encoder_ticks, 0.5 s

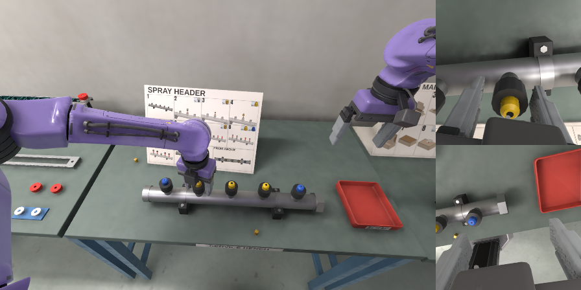R joints 162 -1 -10 95 28 -81 12, 502 -303 288, 0 0 -100, 0 -100 0, 94. L joints 120 28 56 109 -47 -78 -106, 452 89 105, -1 0 -100, 26 97 0, 56. Torso joints 730. Base. Head 5 46. Camera 131 6 627, 69 6 -72, 8 -100 0
3895,2033,1934,3124,2362,1130,2186,94,3411,2372,2681,3283,1512,1165,847,56,730,0,0,2048,2100,2572

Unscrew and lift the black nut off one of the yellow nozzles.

3895,2035,1933,3124,2362,1130,2185,94,3411,2370,2680,3284,1506,1170,850,17,730,0,0,2048,2100,2572
